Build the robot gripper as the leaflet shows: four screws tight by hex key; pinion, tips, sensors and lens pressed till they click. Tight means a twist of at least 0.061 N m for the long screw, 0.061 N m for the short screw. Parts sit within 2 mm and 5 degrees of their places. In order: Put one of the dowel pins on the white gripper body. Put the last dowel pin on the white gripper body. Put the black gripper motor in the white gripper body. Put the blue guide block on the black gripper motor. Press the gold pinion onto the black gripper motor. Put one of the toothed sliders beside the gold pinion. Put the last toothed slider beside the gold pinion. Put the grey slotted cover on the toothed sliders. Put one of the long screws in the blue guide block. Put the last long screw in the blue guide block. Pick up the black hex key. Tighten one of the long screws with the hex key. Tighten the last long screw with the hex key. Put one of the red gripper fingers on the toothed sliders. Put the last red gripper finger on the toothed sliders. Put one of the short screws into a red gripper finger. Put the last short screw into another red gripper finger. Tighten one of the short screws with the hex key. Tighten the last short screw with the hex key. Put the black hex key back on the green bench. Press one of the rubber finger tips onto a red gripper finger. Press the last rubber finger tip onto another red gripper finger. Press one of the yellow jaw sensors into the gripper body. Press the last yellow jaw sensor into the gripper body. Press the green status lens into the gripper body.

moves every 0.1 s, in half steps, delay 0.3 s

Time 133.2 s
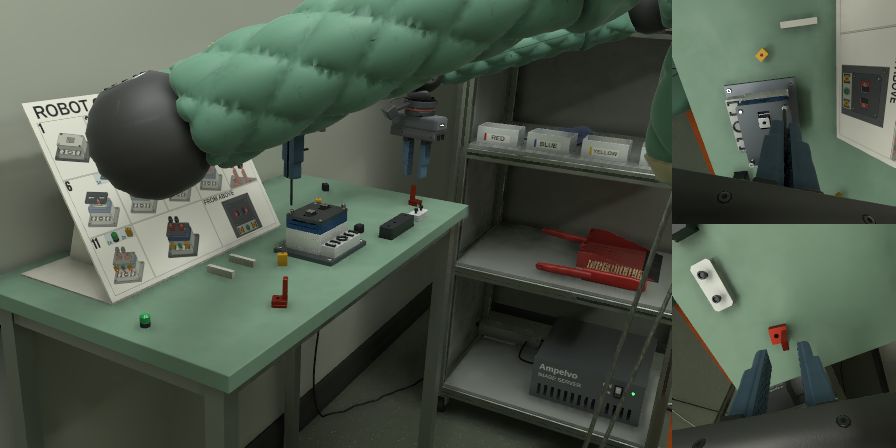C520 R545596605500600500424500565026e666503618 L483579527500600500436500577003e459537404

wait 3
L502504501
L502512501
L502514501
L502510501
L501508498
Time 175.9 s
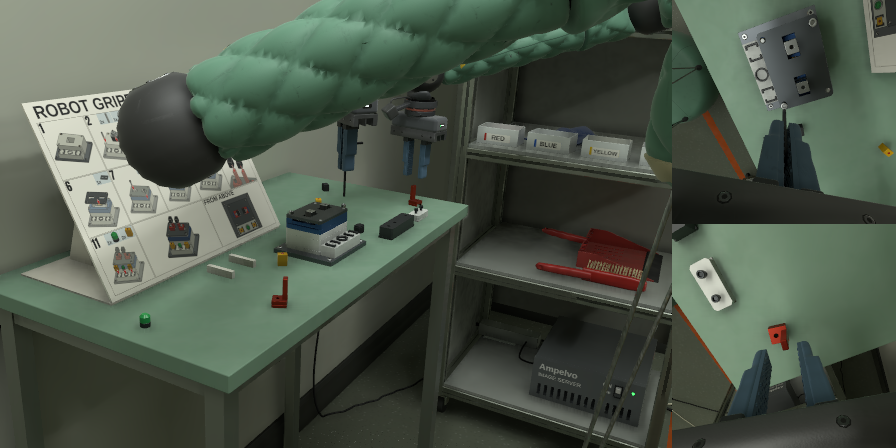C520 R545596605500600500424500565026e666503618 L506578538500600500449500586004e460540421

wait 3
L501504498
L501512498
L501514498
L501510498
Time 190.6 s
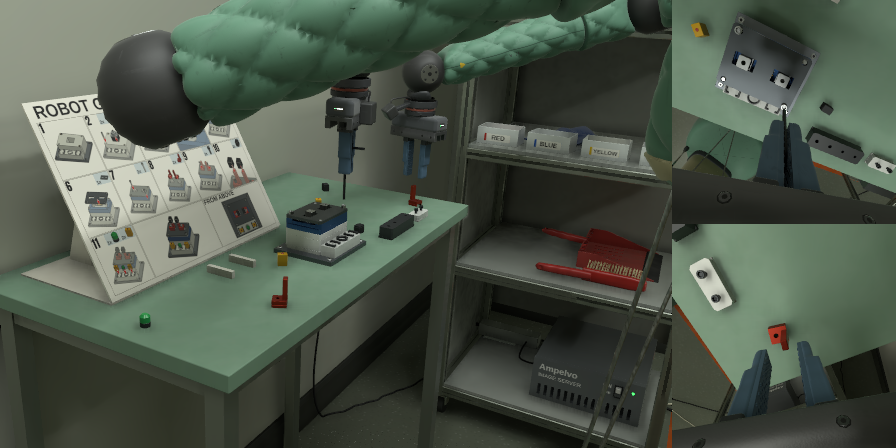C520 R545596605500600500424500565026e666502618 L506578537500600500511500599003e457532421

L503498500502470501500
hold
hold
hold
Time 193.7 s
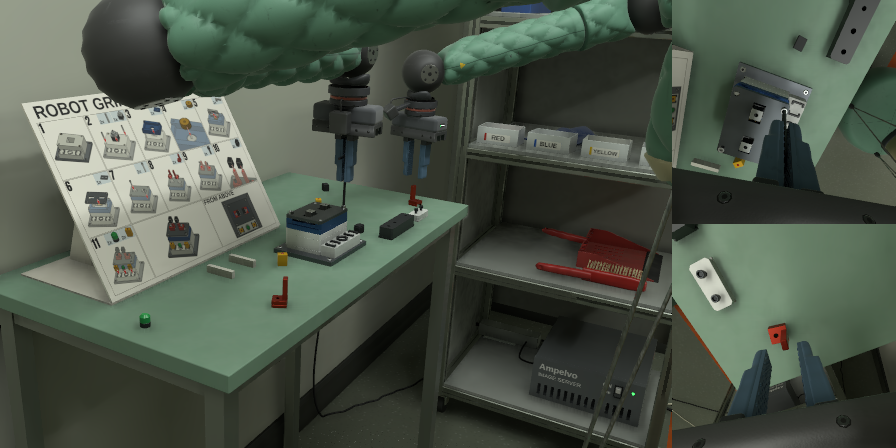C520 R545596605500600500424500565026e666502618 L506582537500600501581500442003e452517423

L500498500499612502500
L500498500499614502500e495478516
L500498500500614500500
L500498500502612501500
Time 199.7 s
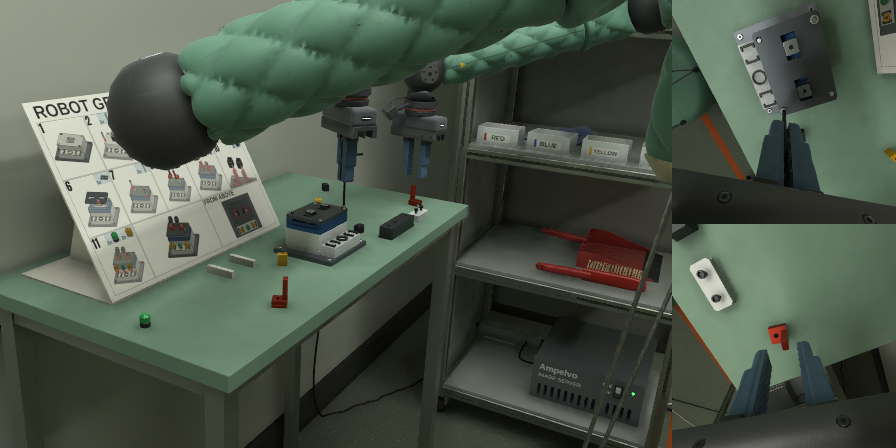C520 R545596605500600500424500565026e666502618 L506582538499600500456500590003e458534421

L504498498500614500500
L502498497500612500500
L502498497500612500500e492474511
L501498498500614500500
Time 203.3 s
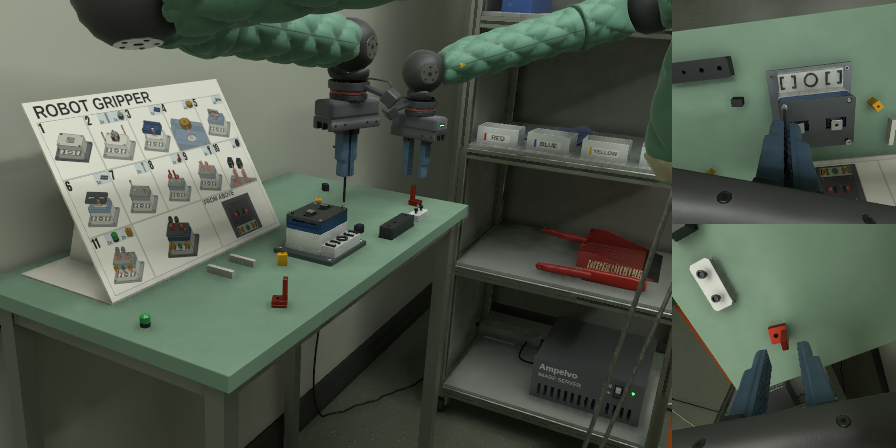C520 R545596605500600500424500565026e666502618 L505580537500600500439500421003e450506426

L503496500500392500500
L504498498500392500500
L501496498502392501500e505518506
L502496497499394502500
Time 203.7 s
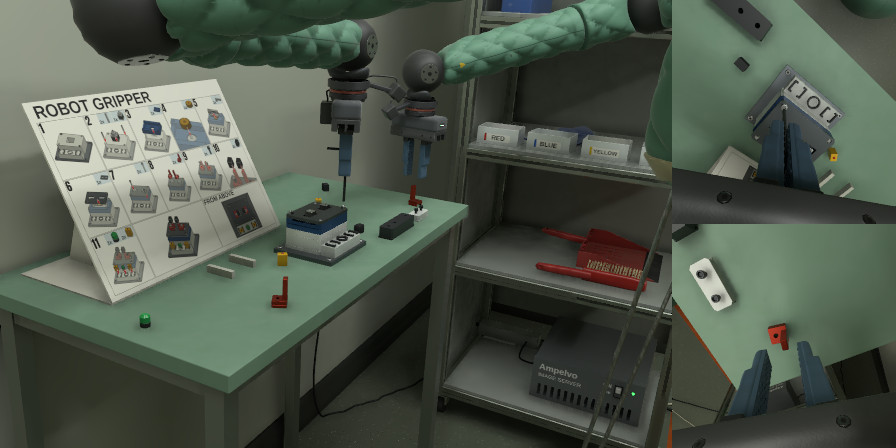C520 R545596605500600500424500565026e666502618 L506579537500600500514500401003e450510425

L503494500500394500500
L503496500500392500500
L504498498500388500500
L504496498500388500500e508524506
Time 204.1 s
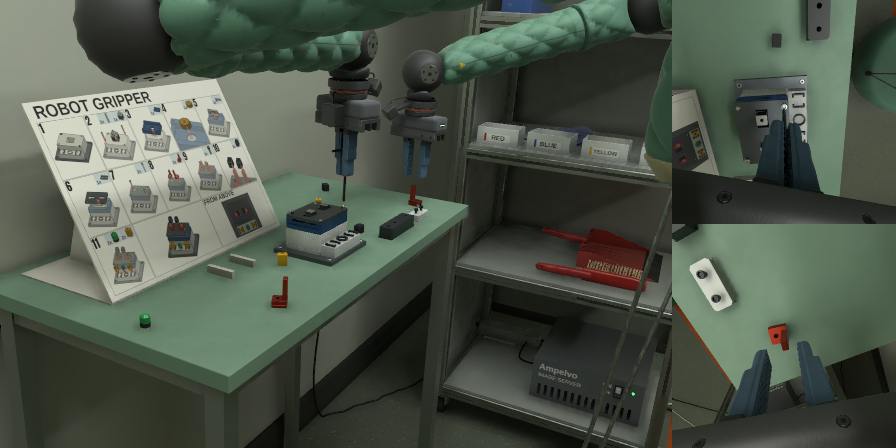C520 R545596605500600500424500565026e666502618 L505579537500600500587500451003e451514424

L503496500500388500500
L504496501500386500500
L504498501500388500500e508524509
L503496500499388502500
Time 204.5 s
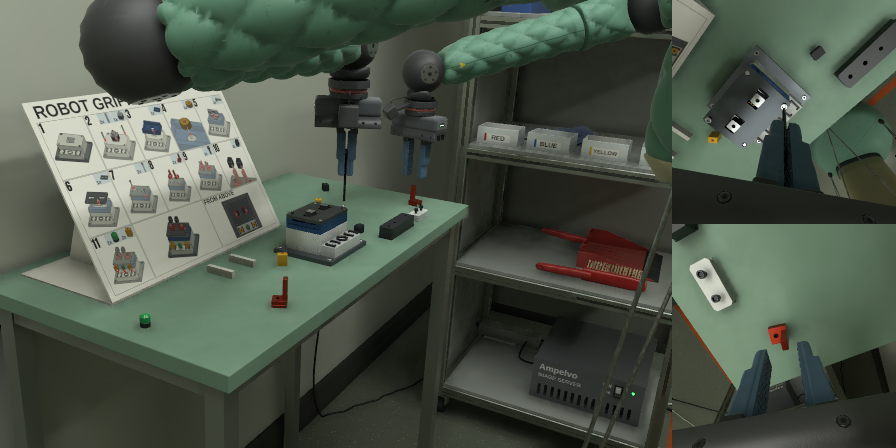C520 R545596605500600500424500565026e666502618 L506579537500600500597500523003e452519423

L503496500499388502500
L504496501502388501500
L503496500502386501500e512530507
L501496498500390500500
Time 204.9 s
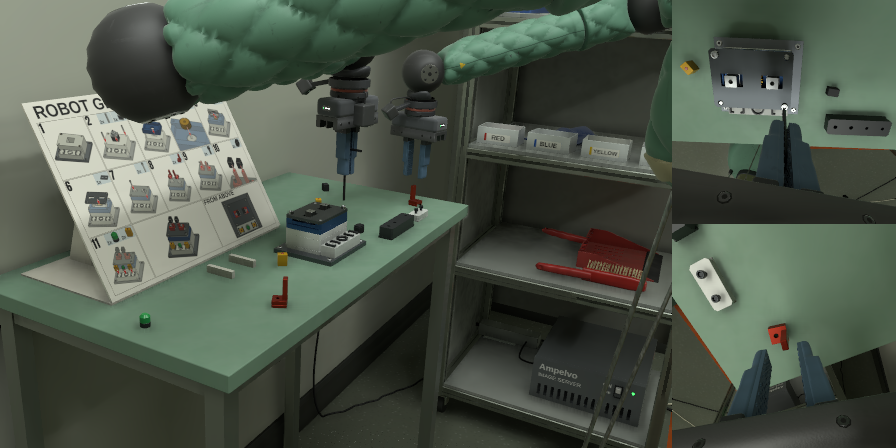C520 R545596605500600500424500565026e666502618 L506579537500600499548500588003e454524423

L503496500500400500500
L503498500500422500500e508520509
L503498500502460501500
hold
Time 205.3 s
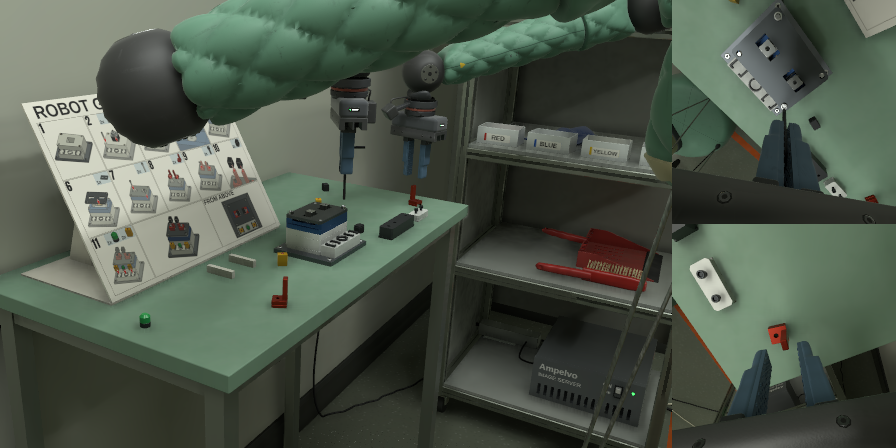C520 R545596605500600500424500565026e666502618 L506579537500600500462500593003e456530422

hold
hold
hold
hold
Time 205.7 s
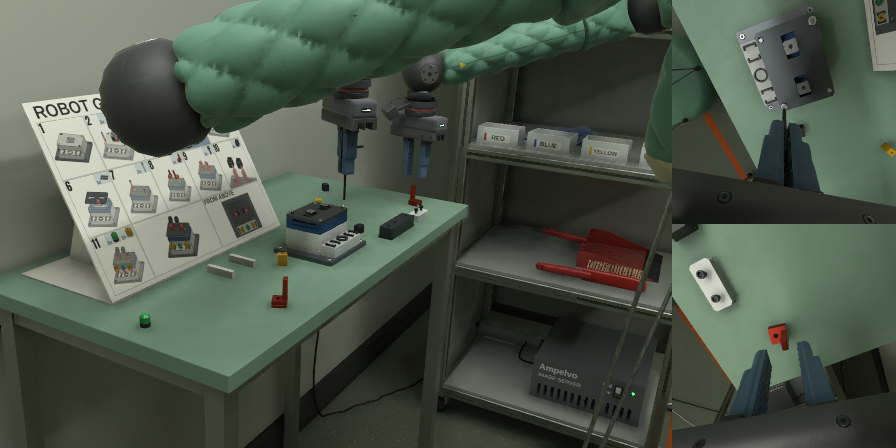C520 R545596605500600500424500565026e666503618 L506579538500600500453500588003e456531421

L502504501
L500512500
L501514498
L504510498
L504506498
L503504500
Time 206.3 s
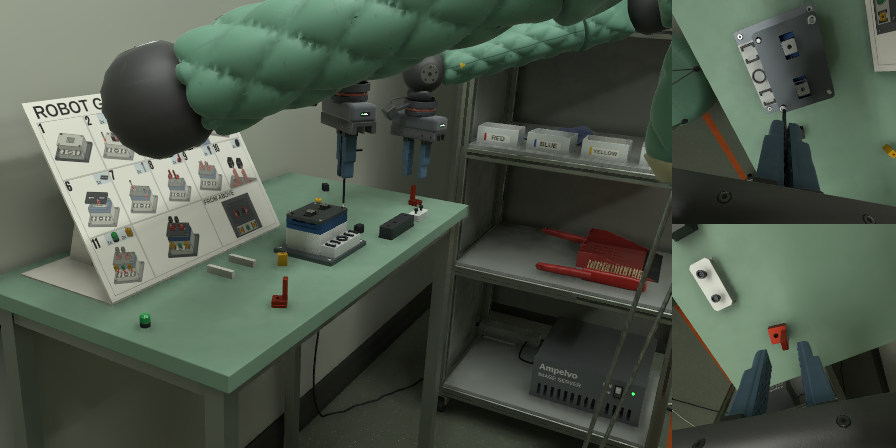C520 R545596605500600500424500565026e666503618 L506581538500600500453500588003e457532421

L503506500498498499500
hold
L504506498500500500500
hold
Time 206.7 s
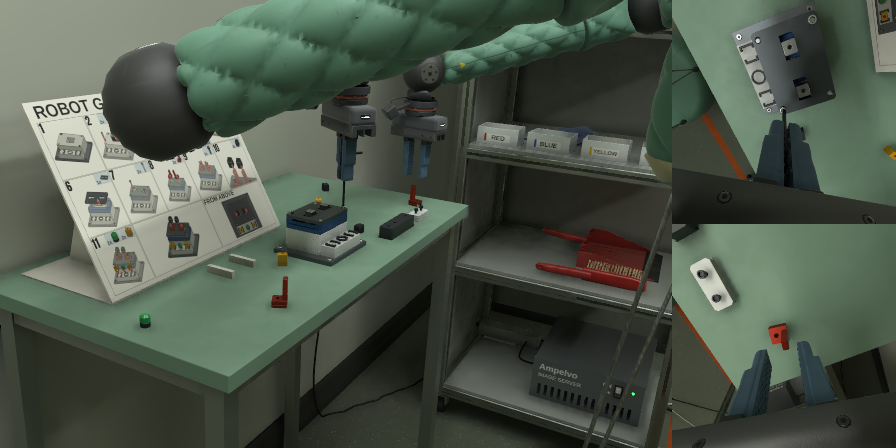C520 R545596605500600500424500565026e666503618 L506581538500600500453500588003e457532421

L504504498
L503498500
L503492500
L504492498
hold
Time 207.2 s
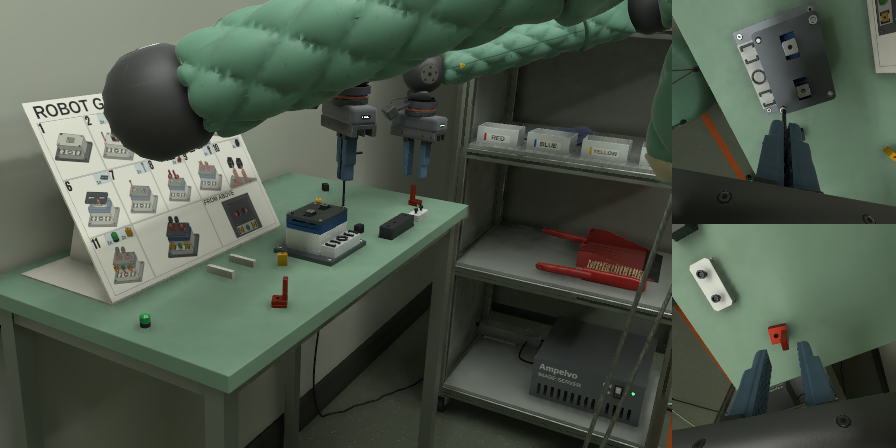C520 R545596605500600500424500565026e666503618 L506581538499600500452500588003e457532422

L502500497
L502504497
L503506500
L503504500
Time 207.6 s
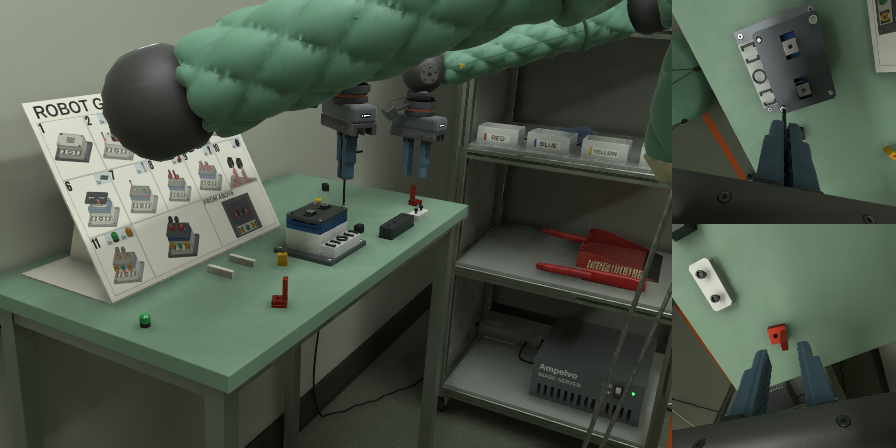C520 R545596605500600500424500565026e666503618 L506581538500600500452500588003e457532421

hold
hold
L503498500500548500500
L504498498500594500500e492476511
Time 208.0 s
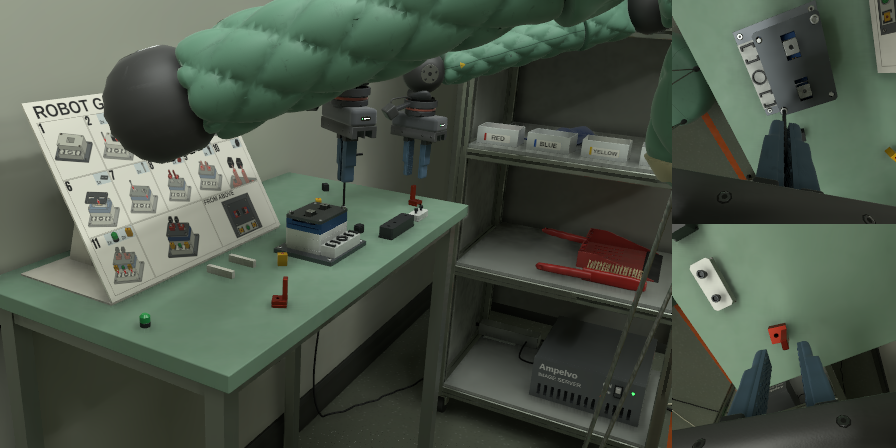C520 R545596605500600500424500565026e666503618 L506582538500600500453500588003e457533421

L504498498500610500500
L502498497498614499500
L502498497498612499500
L502498497500612500500e492474514
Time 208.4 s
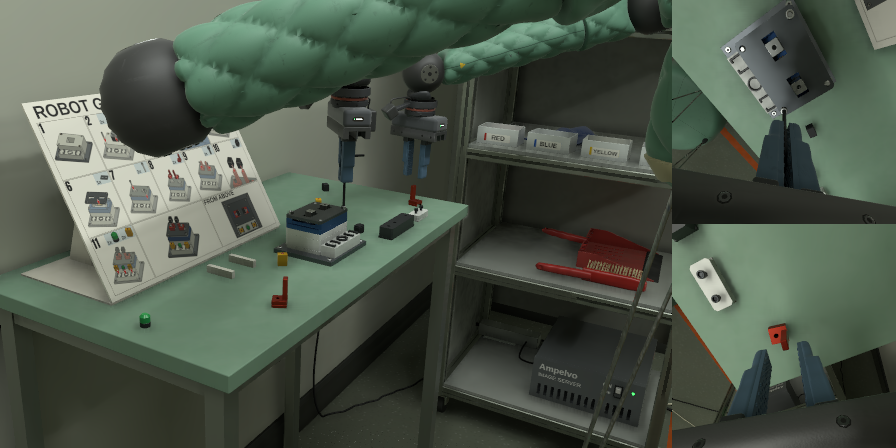C520 R545596605500600500424500565026e666502618 L506582537500600500495500600004e456528422

L502498497500612500500
L502498497497612500500
L501498498497614500500
L501498498497612500500e494476515
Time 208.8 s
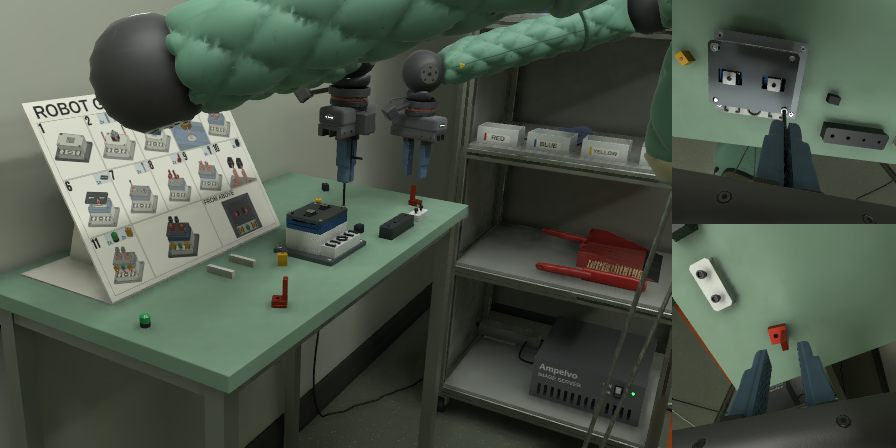C520 R545596605500600500424500565026e666503618 L506582537500600501572500569003e453522422

L501498498500612500500
L501498498500614500500
L501498498499610502500e495478516
L501498498499608502500
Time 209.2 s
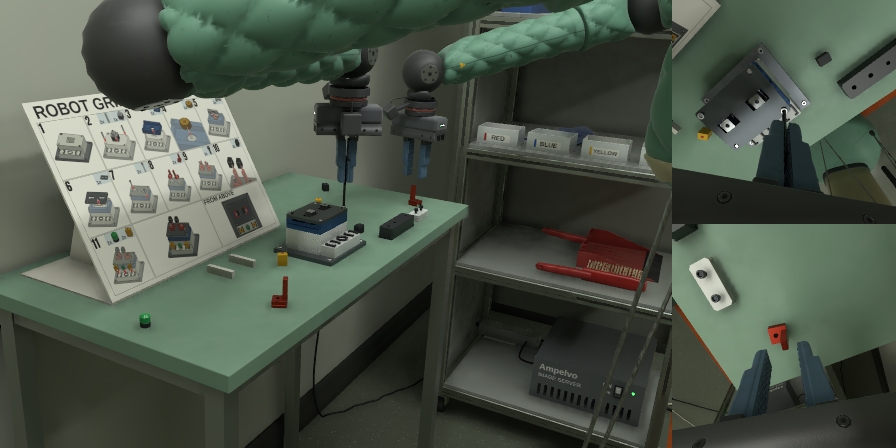C520 R545596605500600500424500565026e666502618 L506582537500600500600500491003e452517423

L501498498499608502500
L500498500499608502500
L500498500499608502500
L500498500500610500500e498480519
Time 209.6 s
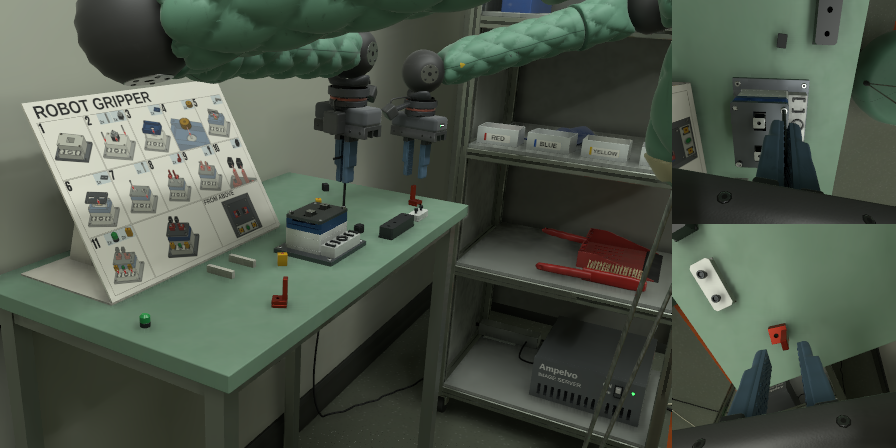C520 R545596605500600500424500565026e666503618 L505582537500600500561500421003e451512424

L503498500500610500500
L503498500499614502500
L503498500499610502500
L503498500500596500500e498484513
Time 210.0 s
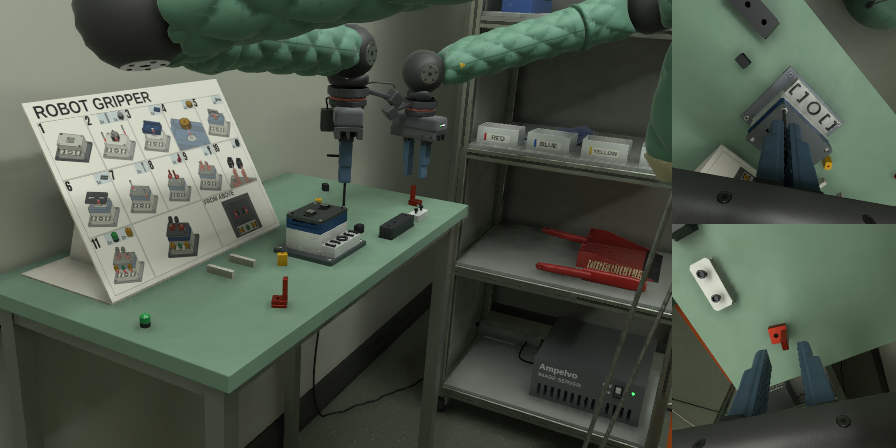C520 R545596605500600500424500565026e666502618 L505582537501600500483500402003e450508425

L503498500500582500500
L503498500500552500500
hold
hold
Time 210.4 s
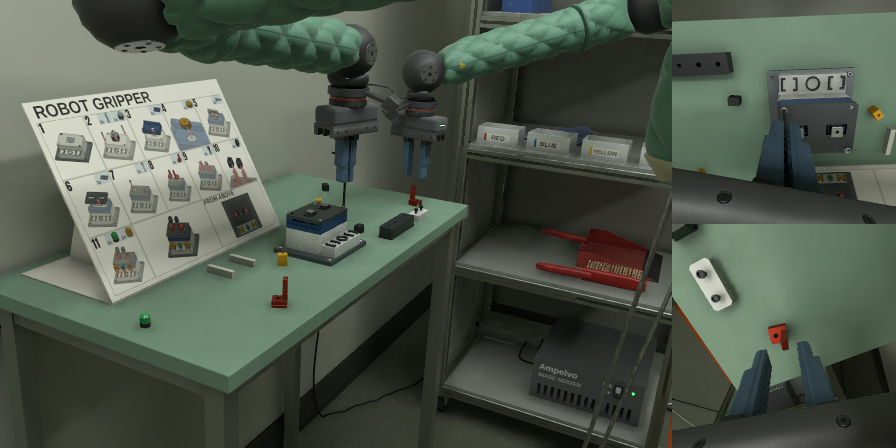C520 R545596605500600500424500565026e666502618 L506582538500600500416500446004e449504427

R501508498
R501522498500498500500
R503532500
R502536501
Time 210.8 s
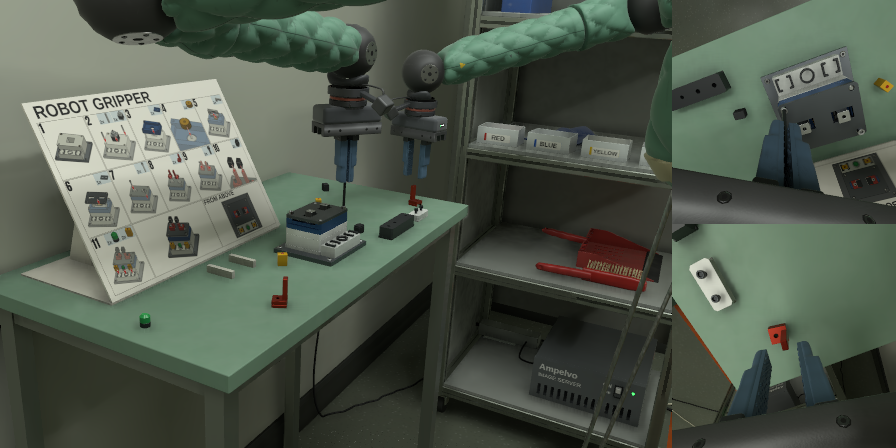C520 R545596605500600500424500565026e666503618 L506582538500600500411500454004e449504427

R500530500
R501520498
R503508500
hold
